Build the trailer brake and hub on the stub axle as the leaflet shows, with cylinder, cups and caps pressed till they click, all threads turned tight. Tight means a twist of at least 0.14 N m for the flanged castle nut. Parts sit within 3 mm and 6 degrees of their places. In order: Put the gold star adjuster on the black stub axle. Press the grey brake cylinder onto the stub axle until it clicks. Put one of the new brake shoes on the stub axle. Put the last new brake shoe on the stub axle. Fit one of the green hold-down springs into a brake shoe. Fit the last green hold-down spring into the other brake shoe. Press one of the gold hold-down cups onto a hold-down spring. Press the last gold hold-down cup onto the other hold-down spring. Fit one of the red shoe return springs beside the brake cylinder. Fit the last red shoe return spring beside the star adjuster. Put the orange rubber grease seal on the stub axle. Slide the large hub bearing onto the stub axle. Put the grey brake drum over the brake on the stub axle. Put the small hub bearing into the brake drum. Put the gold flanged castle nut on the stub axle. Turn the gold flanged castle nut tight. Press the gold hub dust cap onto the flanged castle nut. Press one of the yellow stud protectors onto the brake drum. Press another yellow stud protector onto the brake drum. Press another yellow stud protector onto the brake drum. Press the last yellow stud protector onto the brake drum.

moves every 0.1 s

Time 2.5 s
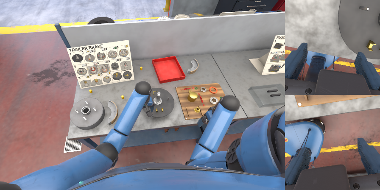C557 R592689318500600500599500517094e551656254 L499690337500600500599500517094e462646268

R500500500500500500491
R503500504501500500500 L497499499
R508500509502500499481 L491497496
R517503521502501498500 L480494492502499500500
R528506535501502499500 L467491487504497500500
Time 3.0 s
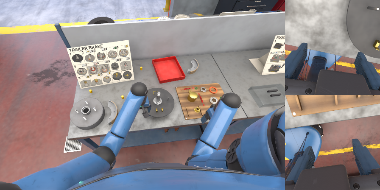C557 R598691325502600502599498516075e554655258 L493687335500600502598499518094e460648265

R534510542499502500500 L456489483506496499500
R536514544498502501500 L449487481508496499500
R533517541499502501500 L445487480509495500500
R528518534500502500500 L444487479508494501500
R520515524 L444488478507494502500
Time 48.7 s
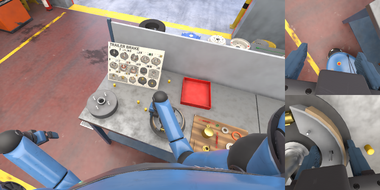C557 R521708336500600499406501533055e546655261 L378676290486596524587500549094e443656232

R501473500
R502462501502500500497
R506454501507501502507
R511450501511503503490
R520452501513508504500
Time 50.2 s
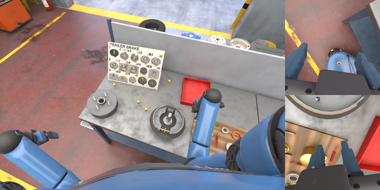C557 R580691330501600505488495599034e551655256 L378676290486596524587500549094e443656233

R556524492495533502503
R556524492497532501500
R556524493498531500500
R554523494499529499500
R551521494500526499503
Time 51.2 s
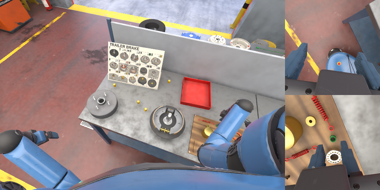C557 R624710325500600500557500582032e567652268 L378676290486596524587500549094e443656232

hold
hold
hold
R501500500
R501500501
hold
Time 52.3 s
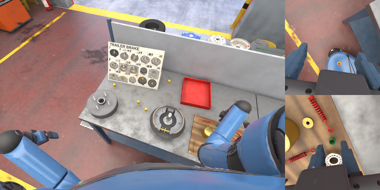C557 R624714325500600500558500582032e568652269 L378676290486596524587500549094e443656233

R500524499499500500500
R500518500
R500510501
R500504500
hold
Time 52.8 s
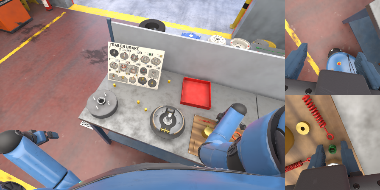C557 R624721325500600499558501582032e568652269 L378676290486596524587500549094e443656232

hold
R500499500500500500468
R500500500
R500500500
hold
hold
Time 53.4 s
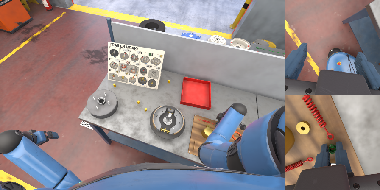C557 R624721325500600499558500582015e568652269 L378676290486596524587500549094e443656232

hold
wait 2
R499494500
R496487500
R487477501
R476470503500499500500
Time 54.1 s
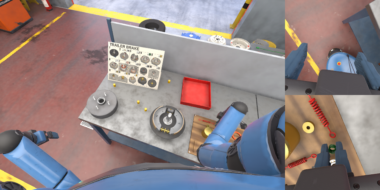C557 R621715325500600500558500581015e566652268 L378676290486596524587500549094e443656232

R463468504500497500500
R451470505500496500500
R445471505500496501500
R443473506500495501500
R443474507501495500500
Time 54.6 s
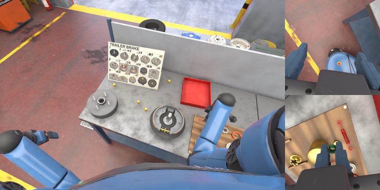C557 R596699328501600500552499585015e555655261 L378676290486596524587500549094e443656233

R443474507503495500500
R444473507506495500500
R443473508508495500500
R442473508509495500500
R442474509510495501500
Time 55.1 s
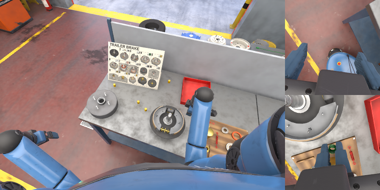C557 R564684333503599512544488589015e550656253 L378676290486596524587500549094e443656233

R442477509509495503500
R442483508506495504500
R446497506501495503500
R452512505496496502500
R460524503492497501500
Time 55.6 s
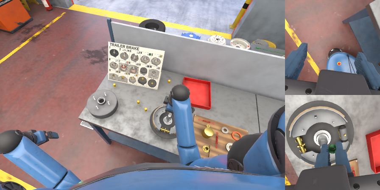C557 R537678336498598519537483591015e549656255 L378676290486596524587500549094e443656233

R467532501489498500500
R476533500489499499500
R484530499491500498500
R492522499494500499500
R497514500
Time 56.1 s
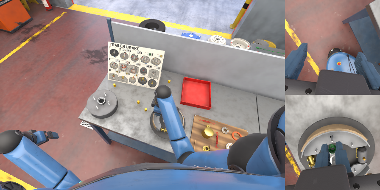C557 R523695336500600501535499594015e546655261 L378676290486596524587500549094e443656232

R500507500499500500500
hold
hold
R500501500
R500504500
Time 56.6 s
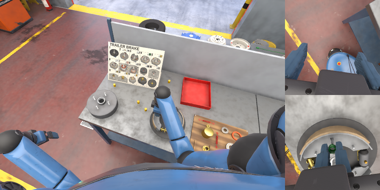C557 R523697336500600500535500594015e546655262 L378676290486596524587500549094e443656233

R500507500501500500500
R500510500
R500513499
R500514500
R500511500
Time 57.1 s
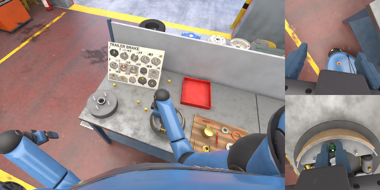C557 R523703336500600500535499594015e546655260 L378676290486596524587500549094e443656233

R500507500
hold
hold
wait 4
R501499499
hold
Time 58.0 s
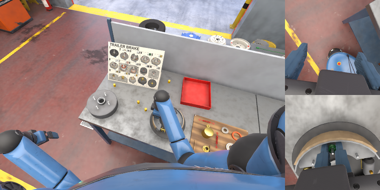C557 R523705336500600501535499594015e546655260 L378676290486596524587500549094e443656232

R500500500
hold
R500500500500500500515
R500499500500500500510
hold
R500499500
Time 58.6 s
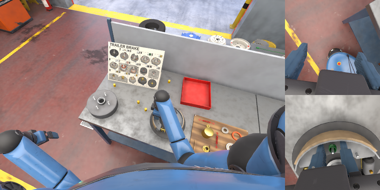C557 R523705336500600500535499594026e546655260 L378676290486596524587500549094e443656232

hold
hold
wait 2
R500492500
R501483499
R505471498502500501500
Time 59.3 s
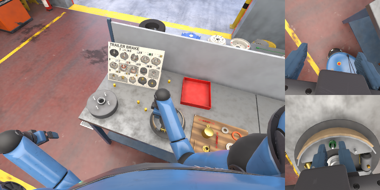C557 R523700336500600501535499594025e546655260 L378676290486596524587500549094e443656232

R510461498506501502505
R519455495510502502500
R528454492513504502503
R538462489512506502500
R545474485508508501504
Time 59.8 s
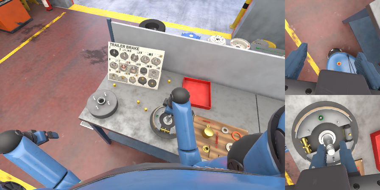C557 R538677332497598521542482589028e549656251 L378676290486596524587500549094e443656233

R551491482503510499500
R556506480498511497500
R558515478495512497500
R558518478493512498500
R558519477492511499505
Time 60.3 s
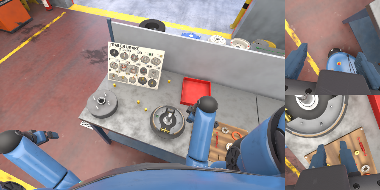C557 R569682321503599515559486579034e547655241 L378676290486596524587500549094e443656233

R557520477493511500503
R557520477493512500500
R557519477493512501500
R556519477494511502500
R557519478495511502500
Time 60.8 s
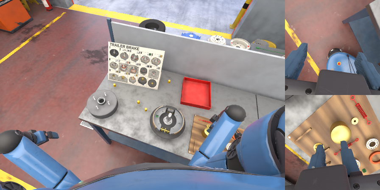C557 R599692308501600503575497566032e547656248 L378676290486596524587500549094e443656233

R557519478496511501500
R557519478498511500500
R557519478499511499500
R557519479499511499500
R555518480499511499500
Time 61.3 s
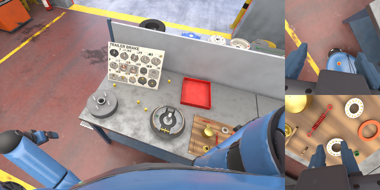C557 R630703296500600501587500549032e560655257 L378676290486596524587500549094e443656233

R552517480500509499500
R545515483500506499500
R537512486
R525508490499502499500
R514504495
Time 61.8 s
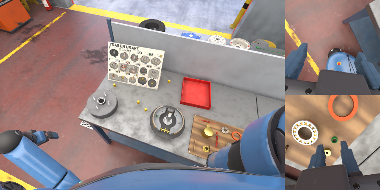C557 R650709289500600500591500541032e574652260 L378676290486596524587500549094e443656233

R506501498
hold
hold
hold
hold
hold
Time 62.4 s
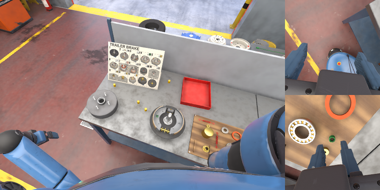C557 R651709289501600500591499541032e576651261 L378676290486596524587500549094e443656233

R499508500
R499516500500499501500
R499522501
R499524501
R499519500
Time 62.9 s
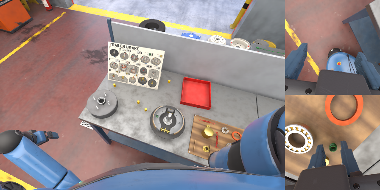C557 R650720289499600500591501542032e576651261 L378676290486596524587500549094e443656232

R500510500
R500504500
hold
hold
R500499500501500500468
hold
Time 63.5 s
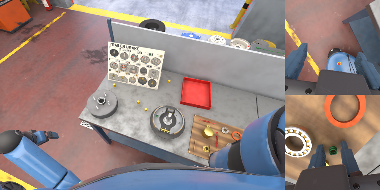C557 R650721289500600501591500542032e577651261 L378676290486596524587500549094e443656233

R500500499500500500500
hold
hold
hold
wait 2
R498495501
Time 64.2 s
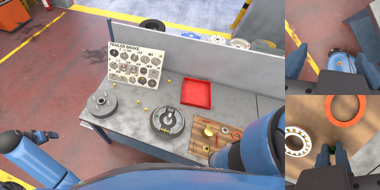C557 R650721289500600501591500542015e576651261 L378676290486596524587500549094e443656233

R494489502500499500500
R482483507500497500500
R470479512500494500500
R457477516500490500500
R447477519500487501500
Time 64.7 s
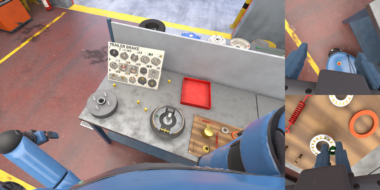C557 R637712294500600500586499550015e565654259 L378676290486596524587500549094e443656233

R443479520500485501500
R442480521500484501500
R442482522500484501500
R442484522500485501500
R441487522501485501500
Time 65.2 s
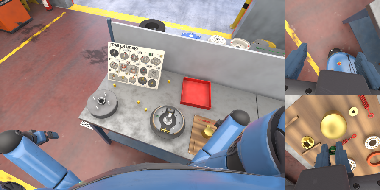C557 R603700307501600500566500575015e549656251 L378676290486596524587500549094e443656233

R440489522501484501500
R440491522500483501500
R440493522500484501500
R442495522500485501500
R445497521500487502500
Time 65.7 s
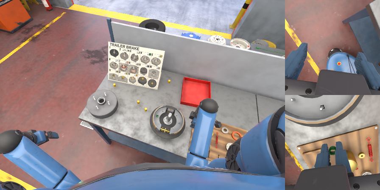C557 R571696319501600500541500591015e547655244 L378676290486596524587500549094e443656233

R453499517500490502500
R463501514501494501500
R476503509
R488503505500499501500
R496502502
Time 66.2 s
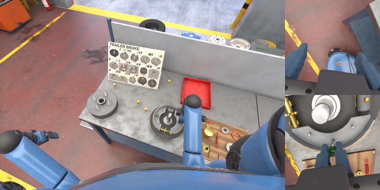C557 R556697324500600500534500594015e549655246 L378676290486596524587500549094e443656233

hold
R500500500
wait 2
R500501500
R499504500500500499500
R500507500
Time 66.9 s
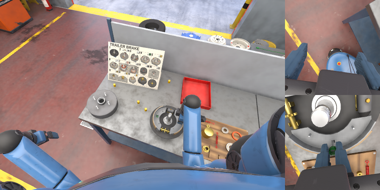C557 R556698324500600500534500594015e549655246 L378676290486596524587500549094e443656233

R500510500
R500513500
R500514500
R500511500
R500507500501501500500
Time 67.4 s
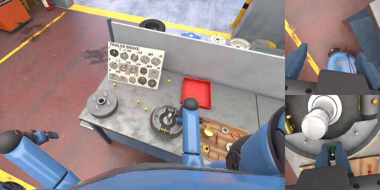C557 R556705324500600500534500594015e549655245 L378676290486596524587500549094e443656232

hold
hold
hold
R500500500500500500515
R500500500500500500510
hold
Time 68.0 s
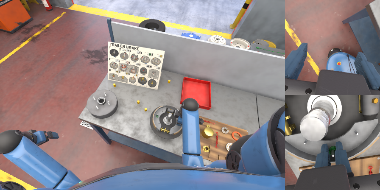C557 R556705324500600501535499594022e549655245 L378676290486596524587500549094e443656232

hold
hold
hold
hold
hold
R500493500
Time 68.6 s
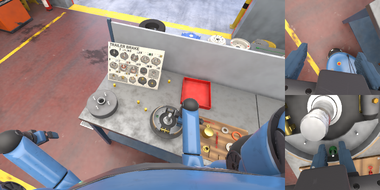C557 R556705324500600500535500594025e549655245 L378676290486596524587500549094e443656233

R502487500500501500505
R509483500500507500500
R518482500500514500509
R530488500500525500500
R539497500499535500510
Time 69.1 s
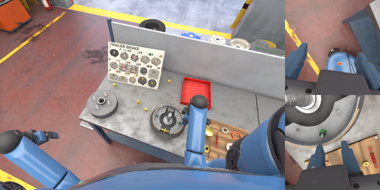C557 R566698324500600501561499579037e549656247 L378676290486596524587500549094e443656233

R543503500499540500500
R544506500500542500500
R544509500500543499500
R544512500500543499500
R544515500500542499500
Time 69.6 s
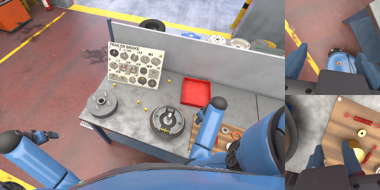C557 R590702324500600500599500511037e551656254 L378676290486596524587500549094e443656233

R542516499500539499500
R537516500500532499500
R531515500500523500500
R522511500500513500500
R512505500500506499500
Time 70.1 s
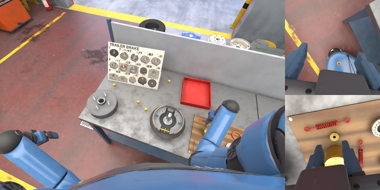C557 R606710324499600500594501467037e557655261 L378676290486596524587500549094e443656232

R505502500
R501500500
hold
hold
R500507500
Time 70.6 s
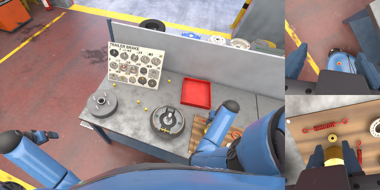C557 R608710324500600500594500465037e558655261 L378676290486596524587500549094e443656233

R501516500
R500522500
R500523500
R500517500
R500510500
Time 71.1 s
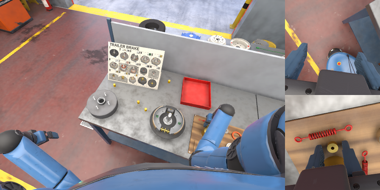C557 R608720324500600500594500465037e558655262 L378676290486596524587500549094e443656232

R500504500
hold
hold
R500500500500500500470
hold
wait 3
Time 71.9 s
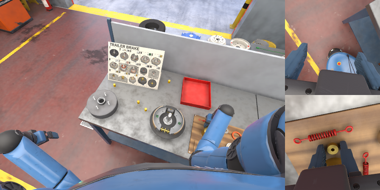C557 R608722324500600500594500465023e558655262 L378676290486596524587500549094e443656232

hold
hold
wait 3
R499493500
R498484500
R494471500500498500500
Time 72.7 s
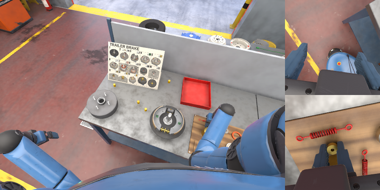C557 R607718324501600500594500465020e558655261 L378676290486596524587500549094e443656232

R488460501500495501500
R476456503500489501500
R463459505500481500500
R452465507501473499500
R445470509502468499500
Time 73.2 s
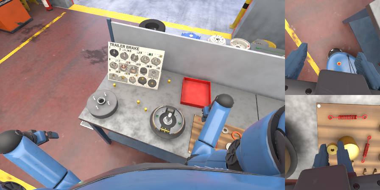C557 R592697326501600502600499493020e553655257 L378676290486596524587500549094e443656233

R442472510505466498500
R441473510507465497500
R441472511509465497500
R441473511509465497500
R440476510508465498500
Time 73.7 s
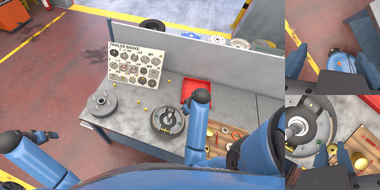C557 R560681332503599516583488554020e549656250 L378676290486596524587500549094e443656233

R440481510506465498500
R444495509502467498500
R449511507496471498500
R458525504491479498500
R466533502489486498500
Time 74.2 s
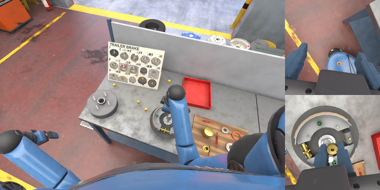C557 R531682336498599515542487590020e548655256 L378676290486596524587500549094e443656233

R475535501490492498500
R483532500491496499500
R491523499494499499500
R497514499497500499500
R500507499
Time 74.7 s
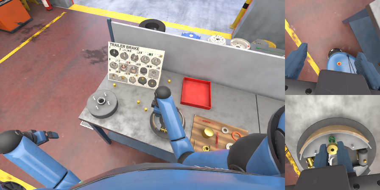C557 R523697336500600500534500594020e546655261 L378676290486596524587500549094e443656232

hold
hold
hold
R499502501
R499505501
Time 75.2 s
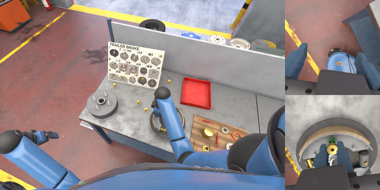C557 R523698336500600500535500594020e546655261 L378676290486596524587500549094e443656233

R500509500
R500512499500500501500
R500511500
R500507500
R500503500
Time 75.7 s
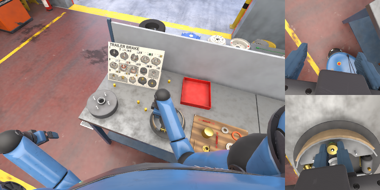C557 R523703336499600500535500594020e546655261 L378676290486596524587500549094e443656233

hold
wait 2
R500500500
R500499500
R500498501
hold
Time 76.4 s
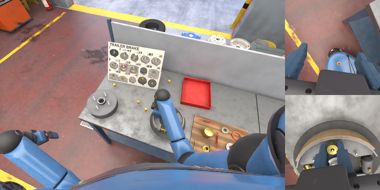C557 R523703336500600500534500594020e546655260 L378676290486596524587500549094e443656232

hold
R500499501500500500514
R500499501500500500510
hold
hold
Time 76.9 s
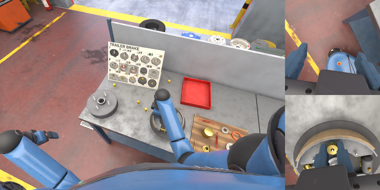C557 R523703336500600500534500594024e546655261 L378676290486596524587500549094e443656233

hold
hold
R500500499
hold
hold
hold
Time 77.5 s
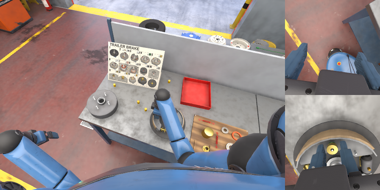C557 R523703336500600500534500594030e546655261 L378676290486596524587500549094e443656233

R501493500
R502483501501500500500
R507470503504500501500
R513459504508500502505
R523453505512500502500
